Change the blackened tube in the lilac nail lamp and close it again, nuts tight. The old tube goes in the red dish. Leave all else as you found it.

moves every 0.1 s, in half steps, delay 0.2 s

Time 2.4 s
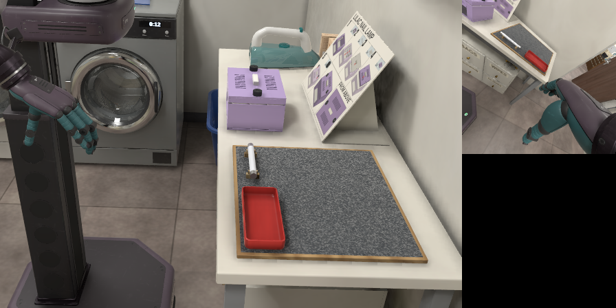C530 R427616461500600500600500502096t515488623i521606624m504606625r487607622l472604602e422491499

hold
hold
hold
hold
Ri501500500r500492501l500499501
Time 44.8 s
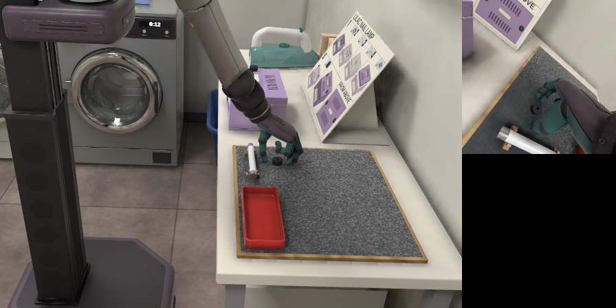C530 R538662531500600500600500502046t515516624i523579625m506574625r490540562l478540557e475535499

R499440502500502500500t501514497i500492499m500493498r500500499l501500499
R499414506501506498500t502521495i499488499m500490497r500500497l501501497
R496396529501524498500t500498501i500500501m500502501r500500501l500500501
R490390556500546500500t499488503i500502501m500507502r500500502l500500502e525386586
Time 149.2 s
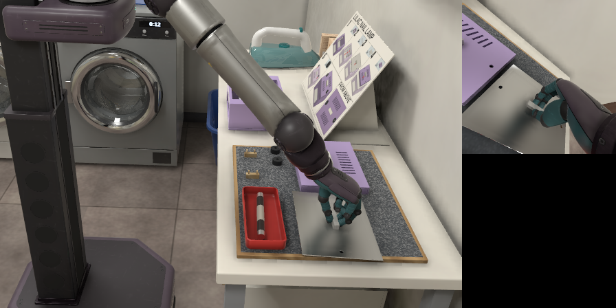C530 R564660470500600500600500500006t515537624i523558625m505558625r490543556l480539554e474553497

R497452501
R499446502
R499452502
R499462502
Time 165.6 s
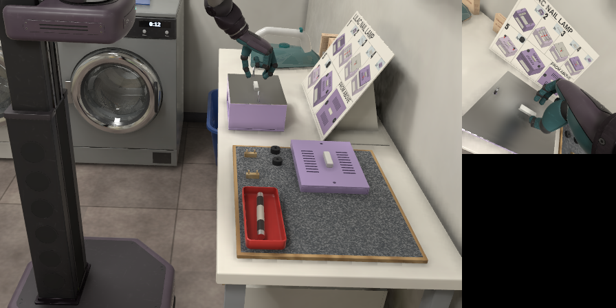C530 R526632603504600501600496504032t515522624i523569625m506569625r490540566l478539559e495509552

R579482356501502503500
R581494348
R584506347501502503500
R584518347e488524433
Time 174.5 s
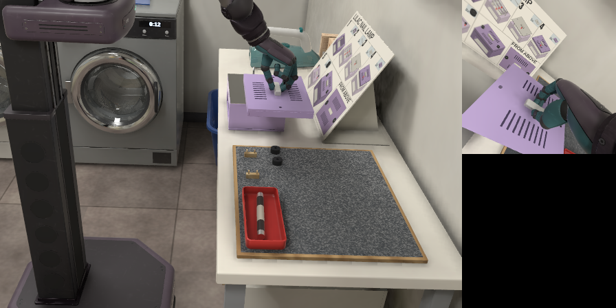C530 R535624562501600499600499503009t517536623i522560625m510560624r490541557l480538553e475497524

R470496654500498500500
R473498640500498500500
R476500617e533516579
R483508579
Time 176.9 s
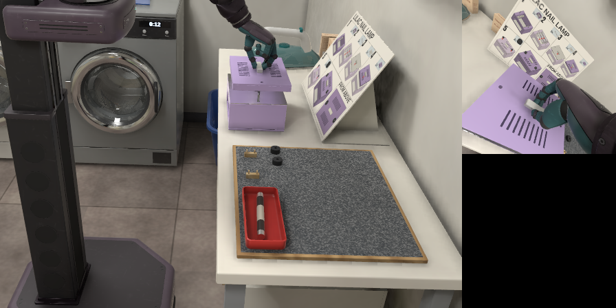C530 R526627604502600497600498504009t517536623i522560625m510560624r490541557l480538553e491502553

R498516499500502500500
R499518497
R496518498
R498518499
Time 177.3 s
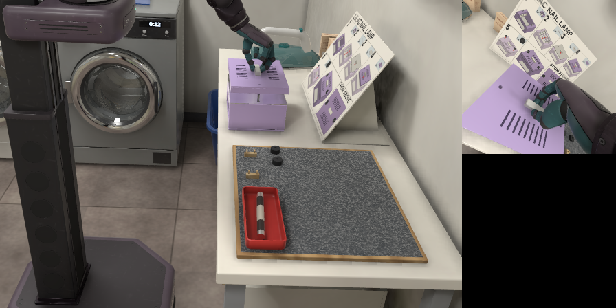C530 R525630606502600497600498504009t517536623i522560625m510560624r490541557l480538553e493505555

R498518499
R498518499
R498516499
R498510499e507518495
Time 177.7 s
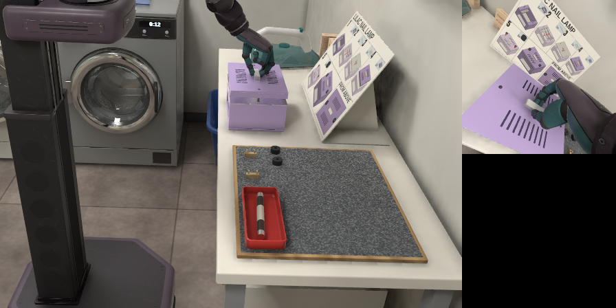C530 R525634606501600497600499503009t517536623i522560625m510560624r490541557l480538553e495508555

Re506512494
hold
hold
hold
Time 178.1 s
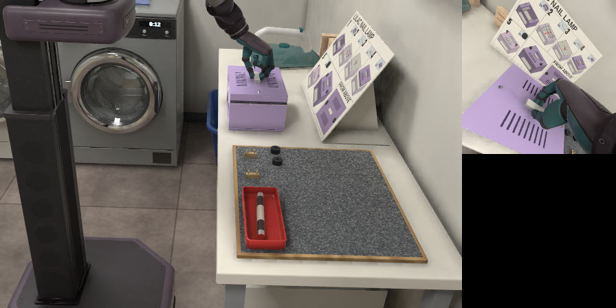C530 R525636606502600497600498503009t517536623i522560625m510560624r490541557l480538553e496511555

hold
R497498496
hold
R497502496
R497504496
R497508496
R497508496
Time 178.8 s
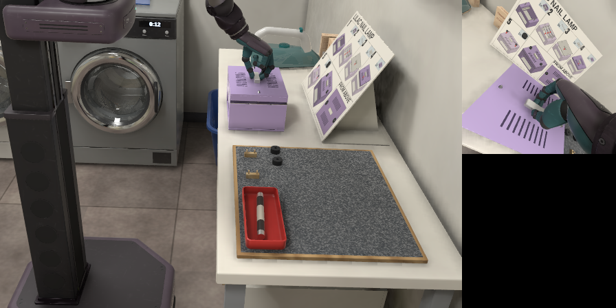C530 R525636606502600497600498503009t517536623i522560625m510560624r490541557l480538553e496511555

hold
hold
hold
R498500499t500521492i499490497m498490496l500500501
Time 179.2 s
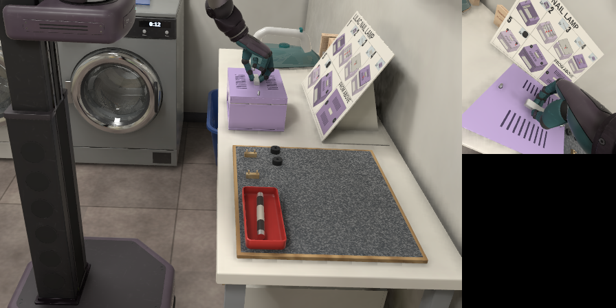C530 R525637605502600497600498503009t517536623i522560625m510560624r490541557l480538553e497512555

Rt500499500i500499500m500499500l500500501
Rt500498500i500502500m500502500l501500500
Rt500497500i500504500m501504500l501500500
Rt499489500i500511500m500511500r500499502l500500501
Rt499484500i500514500m499513500r500500504l500500503
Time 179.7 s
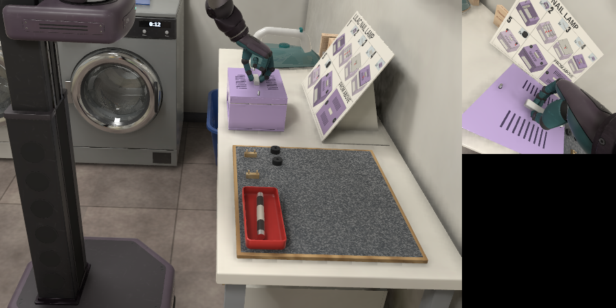C530 R525637605502600497600498503014t517533624i522562625m510562625r490542557l479538554e497512555

Rt498483500i501509500m499509500r500499503
Rt499487500m498504500r500499506
Rt499493500l500500502
Rm498500501r500500504
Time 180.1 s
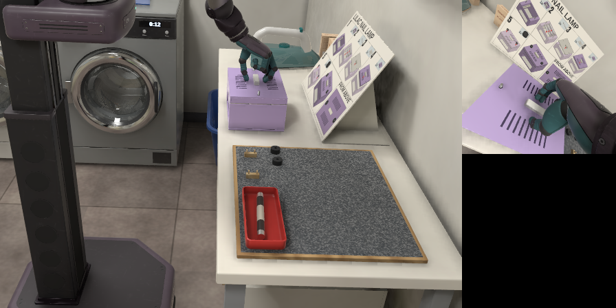C530 R525637605502600497600499503042t515517624i523574625m509574625r490541560l479538556e497512555

R498492499t500510500i500497500m498497500l500501502
R498480499t502526496i499491498m499491497r500501499l500501499
R500458491t504539489i498484496m499484494r500500497l501501498
R503436477t500496501i500503501m500503501r500500501l500500501
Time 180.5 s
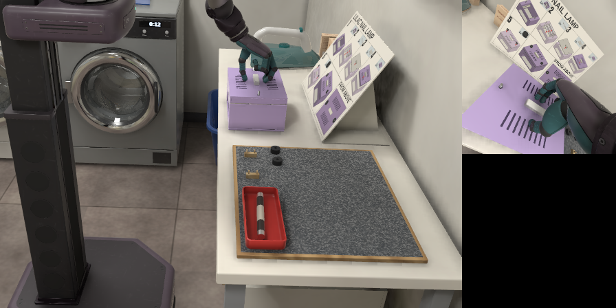C530 R525637605502600497600499503040t515518624i523572625m506573625r490540565l479539558e497512555

R510434439
R517454391502500501500l500500502e448446418
R524480349502502501500l500500501e450468390
R529500327504502502500e450486376
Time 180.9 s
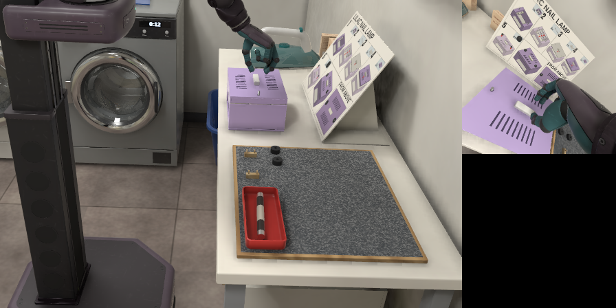C530 R526628600502600497600498504033t515524624i523572625m506572625r490540565l478539559e492504552

R531516324e452506377
R529536327e459528376
R524562340502502501500
R518588356502502501500
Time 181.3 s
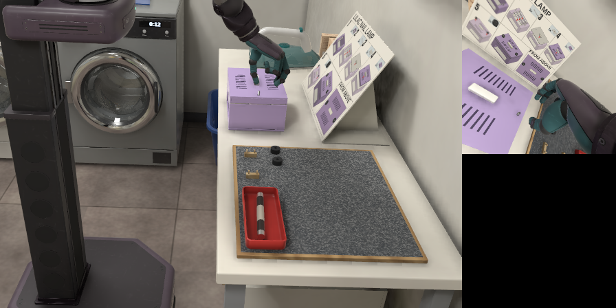C530 R531628574501600498600499503039t515519624i523573626m506574625r490540566l478539559e484500534

R513604378
R509608403502502501500
R506594433
R502572462e498580456
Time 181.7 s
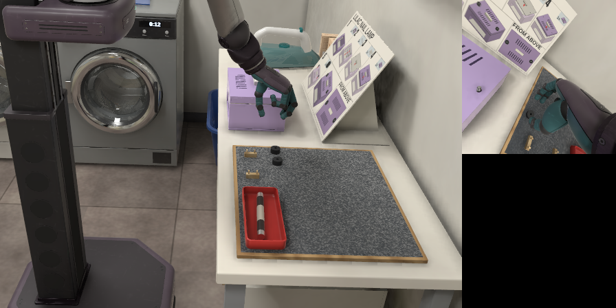C530 R535642551500600499600500502039t515519624i523573626m506574625r490540566l478539559e480511516

R500548484e501556473
Re500532487
hold
R500502500
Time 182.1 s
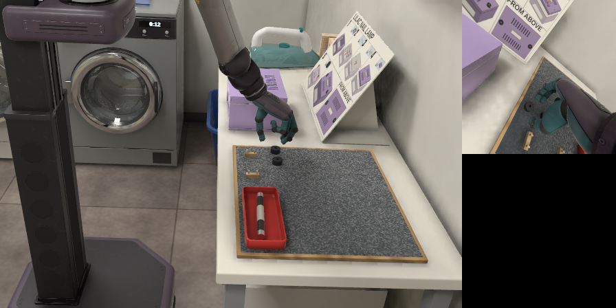C530 R535654544500600500600500501039t515519624i523573626m506574625r490540566l478539559e480525507

hold
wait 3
R498498504
hold
hold
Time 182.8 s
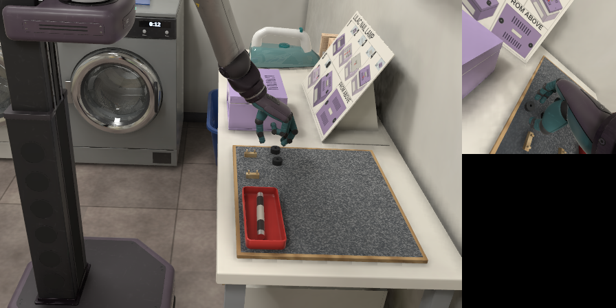C530 R535655544500600500600500501039t515519624i523573626m506574625r490540566l478539559e480527506

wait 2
R504506505
R510514507
R513526509
R511532508
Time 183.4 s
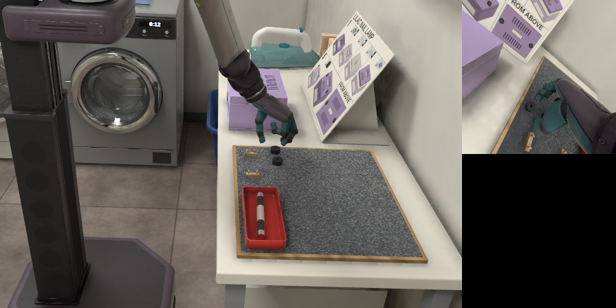C530 R536655544500600500600500501039t515519624i523573626m506574625r490540566l478539559e480527507

R506532506
R501526503
R499516502
hold
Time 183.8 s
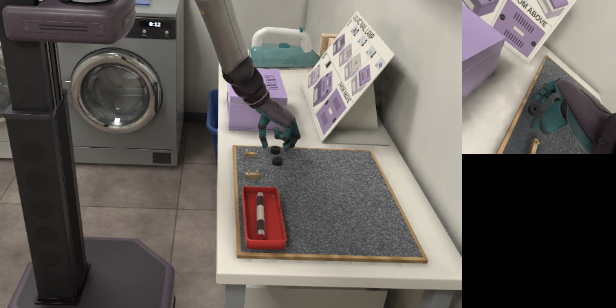C530 R538660546500600500600500501039t515519624i523573626m506574625r490540566l478539559e483531508

hold
hold
Rt500506500i501494500m500494500
Rt500512500i500488500m500488500
Rt500512500i500487500m500488500
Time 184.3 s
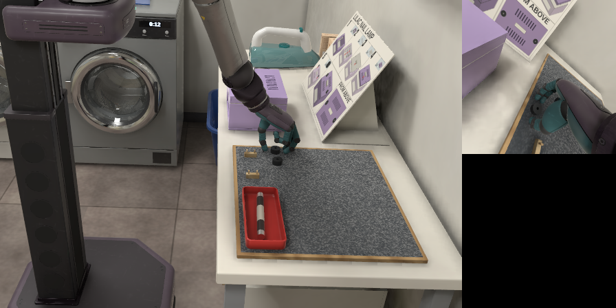C530 R538662546500600500600500501039t515519624i523573626m506574625r490540566l478539559e483534508

Rt500510500i500493500m500495500
Rt500500499i500498499
Rt501507497i499496498m500496497r500500499l501500499
Rt501515495i499492497m500491496r500500497l501500497
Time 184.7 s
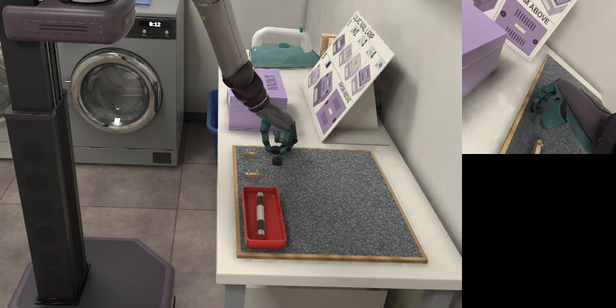C530 R538662546500600500600500501020t515529625i524563626m506564626r490540566l478539559e483534508

Rt502521493i499490497m500490496
R498498499r500500497l501500497
R498494499m499490496r500500497l501501497
R498490499t502519494
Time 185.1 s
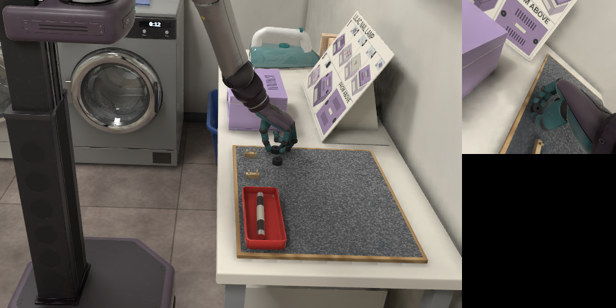C530 R538662546500600500600500501018t515530624i524562625m506563625r490540563l479539557e483534508

R497478501m499489496r500500497l500500498
R497466501t501513496i498493498m500492497r500500497l500500498
R499454502l500500498
R501446503m500493497r499501498l500501498
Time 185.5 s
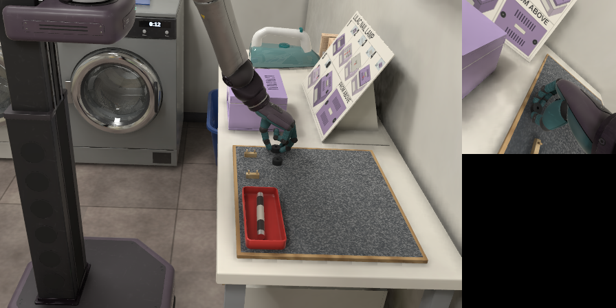C530 R538661546500600500600500501017t515530624i525562625m506563625r491540560l479540554e483532508

R501448503
R499454502
R497470501r500501499l500501499
hold
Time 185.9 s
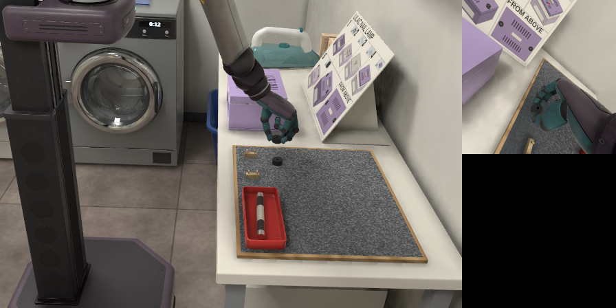C530 R538653546500600500600500501018t515530624i524562625m506563625r490541557l479540552e482524510

hold
Rr500502499
hold
hold
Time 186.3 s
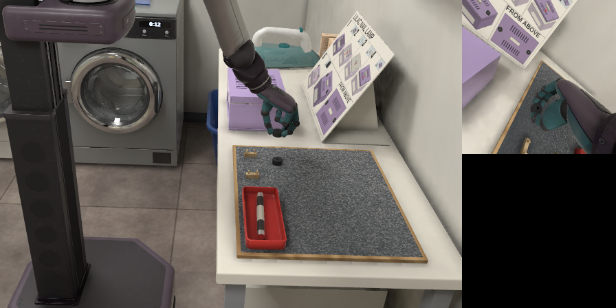C530 R538649546500600500600500501018t515530624i524562625m506563625r490543556l478541551e481521511

R498492504500490500500
R497484510500478500500
R496468520500456500500
R492454532501434498500
R490436544501408498500
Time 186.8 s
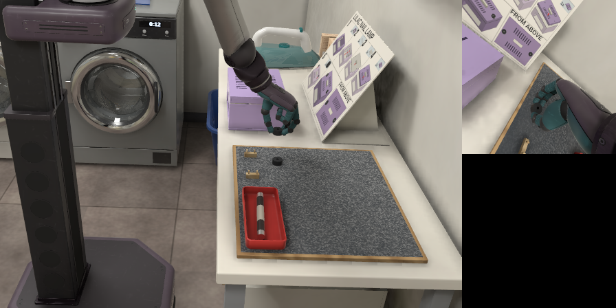C530 R538648547500600500600500508018t515530624i524562625m506563625r490543556l478541551e481520510

R487422554500388500500t501515496m500492497
R486412560500372500500t501517495i498491497m500491496e454494459
R484412564500364500500t502520494i498490497m500490496e473508470
R483420570500360500500
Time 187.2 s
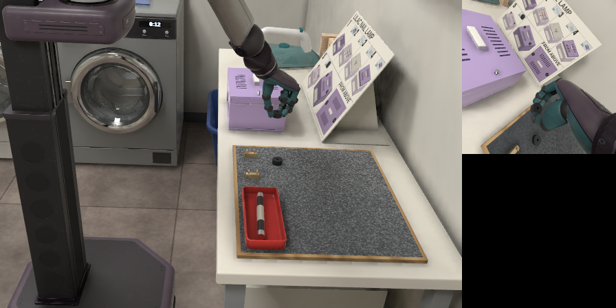C530 R537638555500600500583500556018t515530624i524562625m506563625r490543556l478541551e474516506

R484432577500358500500
R483452591502358501500
R483470600502358501500
R478486609501358503500
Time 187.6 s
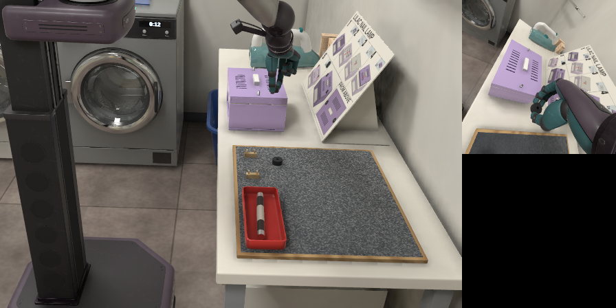C530 R535626566501600499519501598017t515530624i524562625m506563625r490543556l478541551e473518503

R476494614501358503500
R475498618499360502500
R476498621500360500500
R479498620500360500500
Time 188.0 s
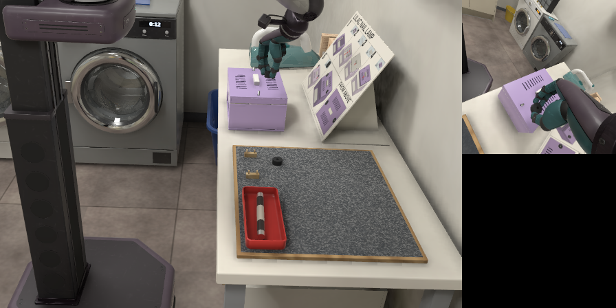C530 R532623584500600500443500582017t515530624i524562625m506563625r490543556l478541551e487526515

R479500620499360502500
R480498618499360502500
R478498618499360502500e527526682
R477496615499360502500e512524674
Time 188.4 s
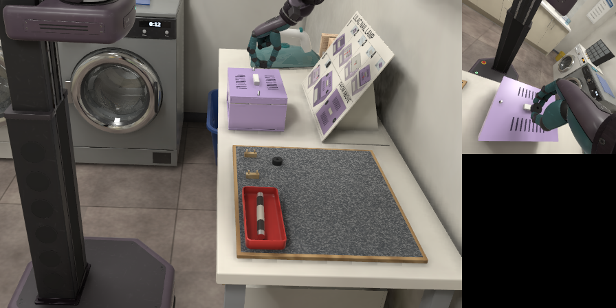C530 R529623603501600500402501517017t515530624i524562625m506563625r490543556l478541551e501532541

R477498612498366499500
R477504599498382499500
R481512578498404499500
R488522548500438500500
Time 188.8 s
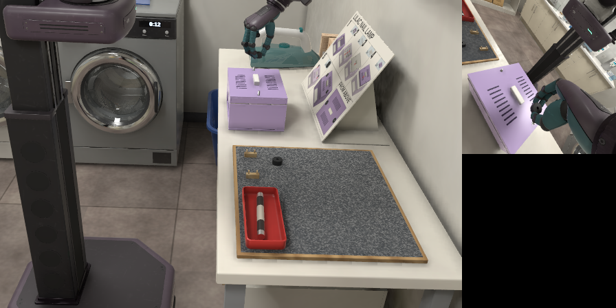C530 R526623622500600500418500443017t515530624i524562625m506563625r490543556l478541551e505536569

R494528524500468500500
R498522508
hold
hold
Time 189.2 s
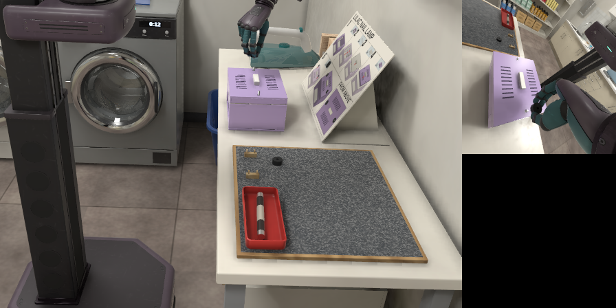C530 R524627630499600500442499419017t515530624i524562625m506563625r490543556l478541551e503537583

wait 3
R497498496
hold
R498498495
hold
R497498496
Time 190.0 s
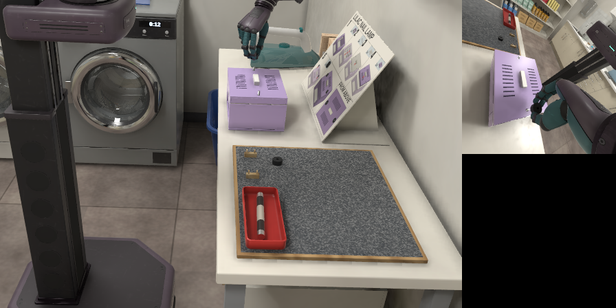C530 R524628630500600500442500418017t515530624i524562625m506563625r490543556l478541551e503538584

hold
hold
R499508497
R501518494t501519494
R501528494
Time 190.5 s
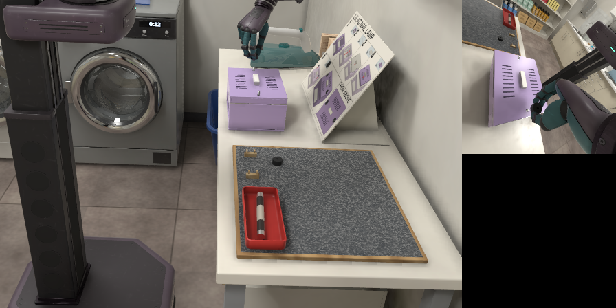C530 R524628630500600500442500418017t515530624i524562625m506563625r490543556l478541551e503538584

R501532494
R500530496
R499526497
R499520497
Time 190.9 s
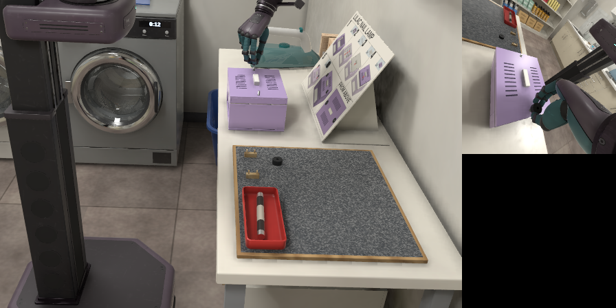C530 R525632629500600500442499418017t515530624i524562625m506563625r490543556l478541551e503540584

R499516497e501516503
R499510497e501516498
hold
hold
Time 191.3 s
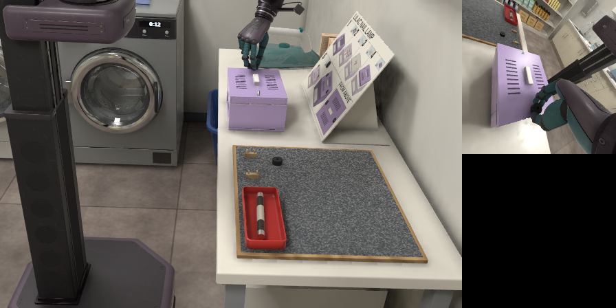C530 R525636629500600500442500418017t515530624i524562625m506563625r490543556l478541551e503543585

hold
hold
R498500499501510498500
R499500497501522498500
R499500497500546500500
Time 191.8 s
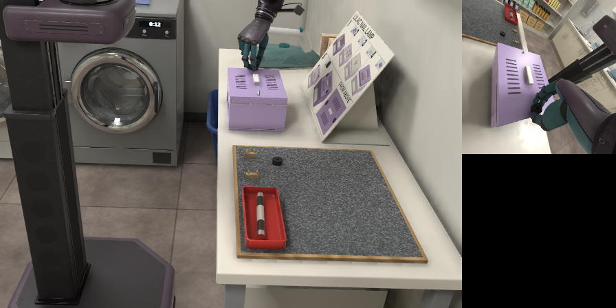C530 R525636629500600500442500418017t515530624i524562625m506563625r490543556l478541551e503544585

R499500497500570500500
R498502499500600500500
R499502497501626498500e514522426
R499502497500642500500
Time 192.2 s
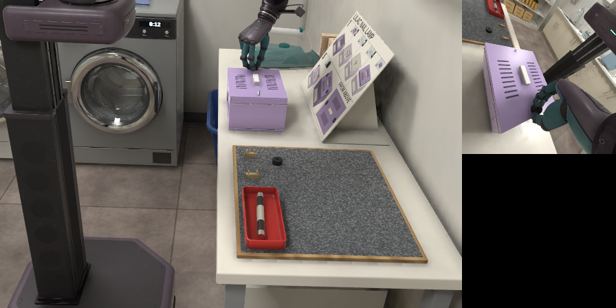C530 R525636629500600500426500432017t514530624i524562625m506563625r490543556l478541551e504546583

R499500497502650501500
R499500497502654501500t504519494i499491497m499489495
R499500497502654501500e494478354
R499500497502654501500
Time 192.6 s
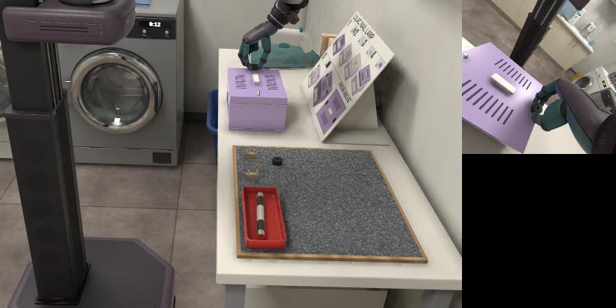C530 R525637629501600499400501499017t513530624i524562625m506563625r490543556l478541551e506547569

R499500497503654499500
R499500497503654499500
R496500498503654499500
R496502500503654499500
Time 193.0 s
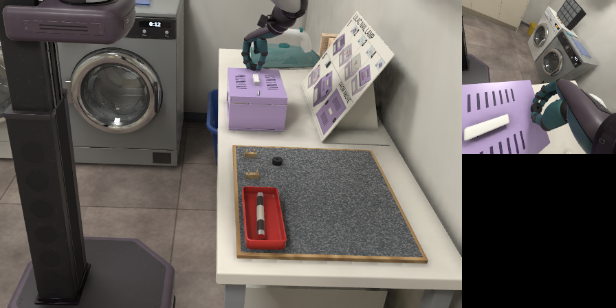C530 R525637629500600499433501575017t515530624i525562625m506562624r490543556l478541551e504542547

R493502501503654499500
R494502499503654499500
R496500498503652499500m500491497e450364718
R500500496502646496500
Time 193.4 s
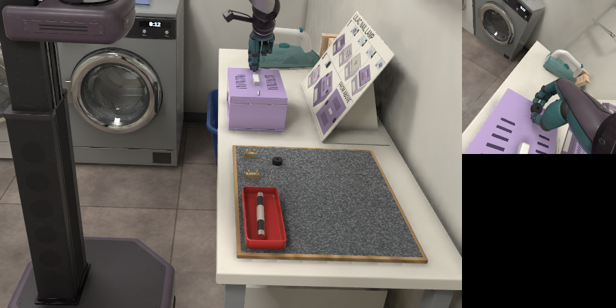C530 R524637629499600499513501599017t515529624i524561625m505562624r490543556l478541551e499523545

R501500494498636495500t507521493i498494498e427436722
R501498494497624496500
R498500495497612496500
R497500496496602498500
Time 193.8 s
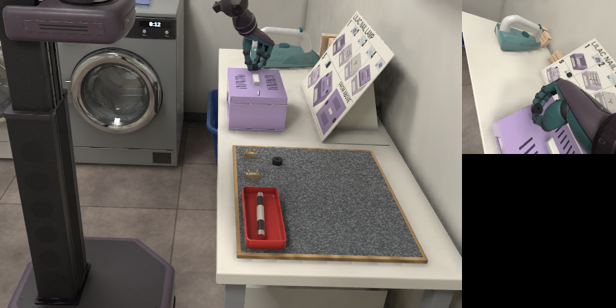C530 R525637630499600501581501559017t512529624i524560625m505562624r490543556l478541551e491504579

R498498499497598496500
R500498500499598497500e470516565
R498498499498602499500e508528520
R498500499499610502500e535540494
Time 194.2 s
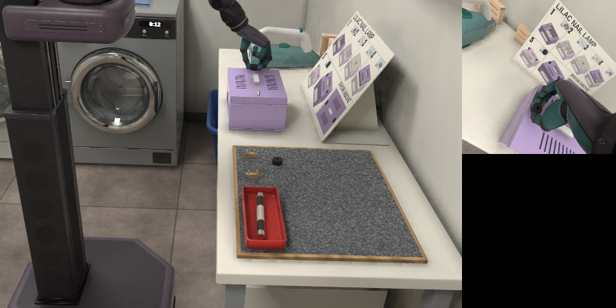C530 R525637629500600501600500503017t516529624i524562625m505561624r490543556l478541551e479502604

R498500499499624502500
R496500498499638502500
R496500498501648503500
R496500498501652503500
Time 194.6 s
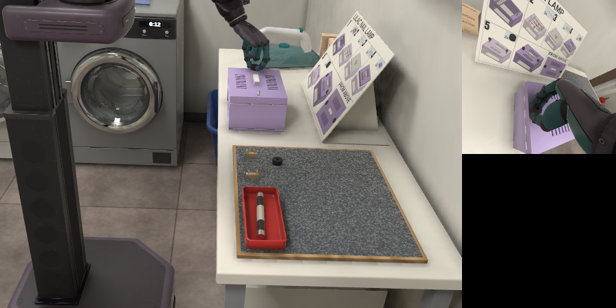C530 R525637629501600501584499445017t515529624i523561625m505561624r490543556l478541551e482507606

R496500498501652503500
R496500498501652503500
R496500498501652503500e555590457
R496500498501652503500e565594426
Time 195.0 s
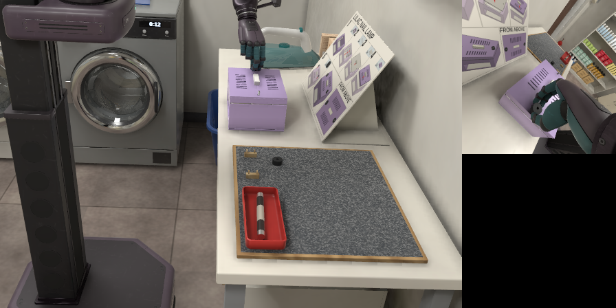C530 R525637629501600500516500401017t515529624i523561625m505561625r490543556l478541551e488518607

R497500496502654501500t502520493i499491497e572596391
R497500496502646501500e566590376
R498500495501628503500e550574381
R498500495501598503500e533554404
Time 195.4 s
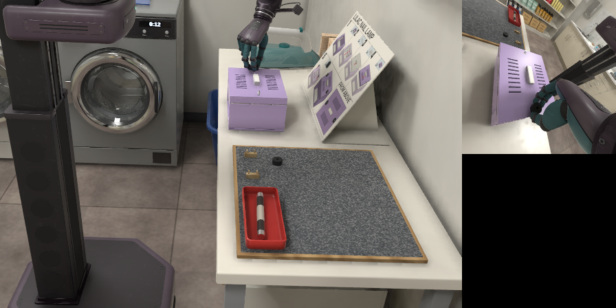C530 R525637629501600500436500423017t516530624i524562625m505562625r490543556l478541551e497532597

R498500495501560503500
R497500496500530500500
hold
hold
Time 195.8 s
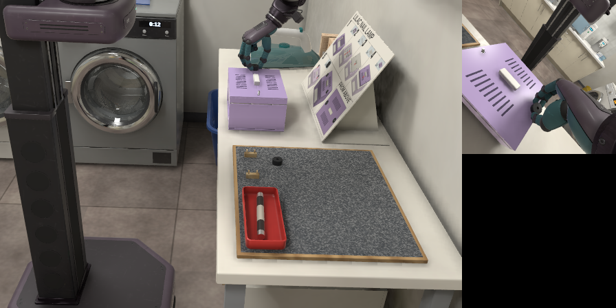C530 R525637629500600500404500472017t514530624i524561625m505562625r490543556l478541551e504542581

hold
Rt503517495i498492498m500493497
R497498496502496501500t501507498i499497499m500497499
R497494496500482500500t500499500i500501500m500501500
R497488496500462500500t500497500i500503500m500503500
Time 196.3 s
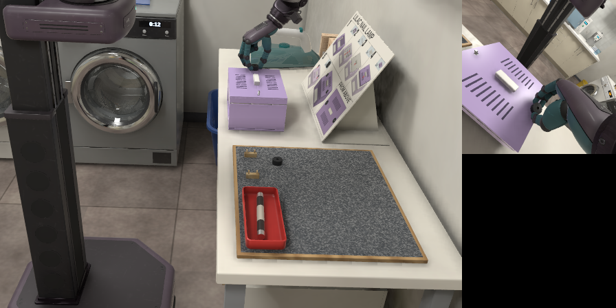C530 R525637629500600499403500477017t514530624i524561625m505562625r490543556l478541551e504542579

R496486498500432500500t500496500i500505500m500505500
R496486498500404500500t500491500i500511500m500511500r500498504l500500502
R498490499500378500500r500499503l500499503
R498494499500360500500t501496500m501506500r500498507l501498506
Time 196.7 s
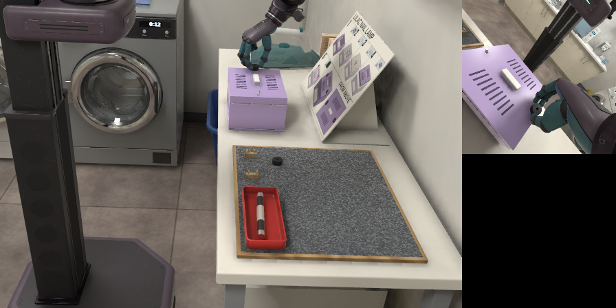C530 R525636629500600500408500460024t514526624i524564625m505565625r490543556l478541551e503541582

R498496499500352500500r500500504l500499504
R498496499498348499500r500500504
R498496499498346499500r500500502l500500502
R498496499498346499500r500500502
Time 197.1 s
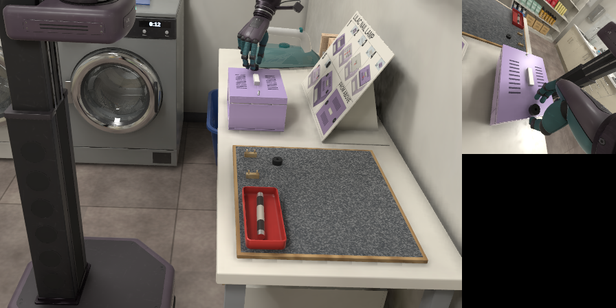C530 R525635629500600500458500409039t515519624i524574625m506574625r490541562l479540556e501535589

R498498499500346500500
R496498498500346500500r500499501l500500502
R496498498500346500500r500499501
R494498499500346500500
